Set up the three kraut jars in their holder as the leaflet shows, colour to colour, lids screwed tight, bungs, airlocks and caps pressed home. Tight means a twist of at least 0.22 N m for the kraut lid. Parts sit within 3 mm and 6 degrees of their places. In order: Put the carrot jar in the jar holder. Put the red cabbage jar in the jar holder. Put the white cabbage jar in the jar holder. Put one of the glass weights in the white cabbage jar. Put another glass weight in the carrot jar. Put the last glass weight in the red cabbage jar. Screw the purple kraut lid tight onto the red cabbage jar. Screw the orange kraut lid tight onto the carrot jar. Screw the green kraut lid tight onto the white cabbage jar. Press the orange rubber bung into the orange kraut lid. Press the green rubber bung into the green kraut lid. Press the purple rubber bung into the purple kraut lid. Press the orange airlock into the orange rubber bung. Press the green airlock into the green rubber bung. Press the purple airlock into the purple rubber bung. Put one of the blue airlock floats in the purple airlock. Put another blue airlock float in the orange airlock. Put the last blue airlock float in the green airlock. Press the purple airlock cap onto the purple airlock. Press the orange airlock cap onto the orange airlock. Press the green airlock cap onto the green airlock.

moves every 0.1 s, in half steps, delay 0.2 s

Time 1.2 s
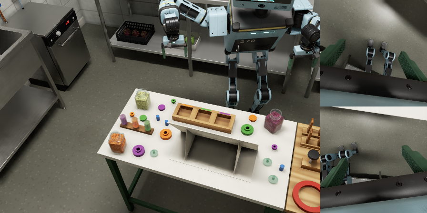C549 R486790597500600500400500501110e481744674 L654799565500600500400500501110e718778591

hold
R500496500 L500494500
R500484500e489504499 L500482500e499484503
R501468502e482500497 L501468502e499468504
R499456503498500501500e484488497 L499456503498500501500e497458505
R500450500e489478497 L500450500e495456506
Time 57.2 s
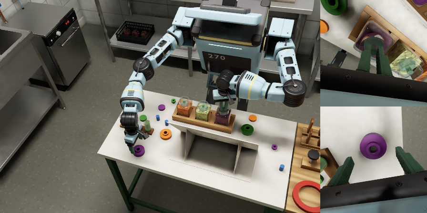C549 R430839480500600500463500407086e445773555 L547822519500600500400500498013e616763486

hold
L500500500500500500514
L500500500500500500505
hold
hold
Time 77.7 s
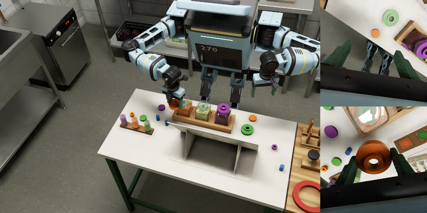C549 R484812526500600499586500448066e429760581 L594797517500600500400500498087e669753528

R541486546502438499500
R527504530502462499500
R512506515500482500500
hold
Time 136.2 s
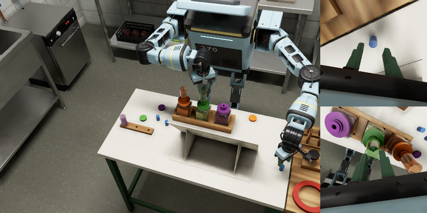C549 R521795529500600500404500474023e452751562 L609838443501600500415500448040e641767511

R425474499
R392492498500500500508
R375510498
R375518498500500500506e426514569
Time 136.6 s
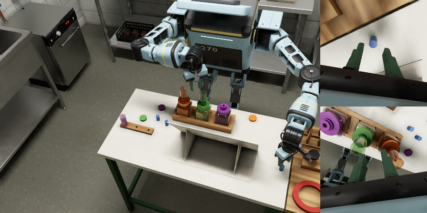C549 R508789529500600500404500474035e445749566 L609838443500600500415500448040e641767511

R379526497e436514567
R381530496500500500506e447518563
R380534499e453522563
R379532497500500500508e458518563
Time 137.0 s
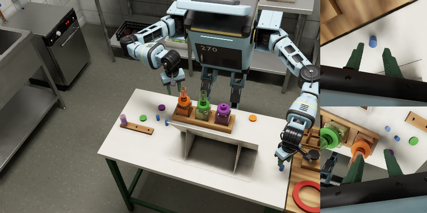C549 R481794529500600500404500474047e429753581 L609838443501600500415500448040e641767511

R379534497e468516555
R381538496e474516549
R383538496e479514545
R382542498e484516536
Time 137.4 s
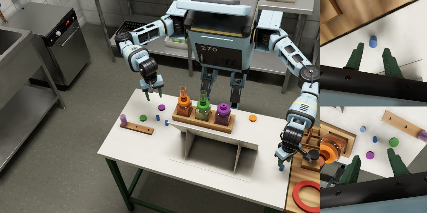C549 R454801528501600500404501473055e420757595 L609838443501600500415500448040e641767511

R383542498e488512530
R386548499
R392556498
R400564497
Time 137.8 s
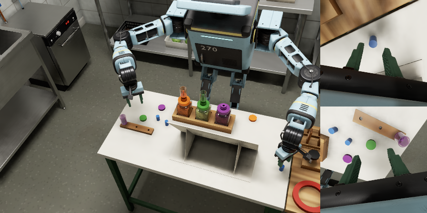C549 R428811528501600500404501473055e416760603 L609838443501600500415500448040e641766511

R430562497
R461554498
R486532497499500503500
R497510497
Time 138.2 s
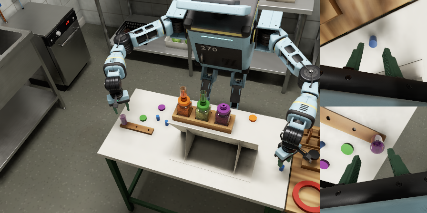C549 R409824528501600500404501473055e416765604 L609838443501600500415500448040e641767511

hold
hold
R502502499
hold
hold
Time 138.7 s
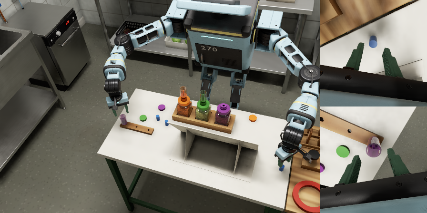C549 R408827527500600500404500473055e416767604 L609838443501600500415500448040e641767511

R502500499
hold
hold
hold
R498524501
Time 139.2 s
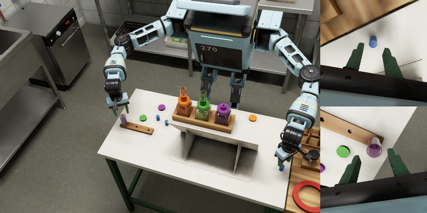C549 R408827527500600500404500473055e416767604 L609838443501600500415500448040e641767511

R496546500
R496556500
R500554500e504516494
R500546500e504512494
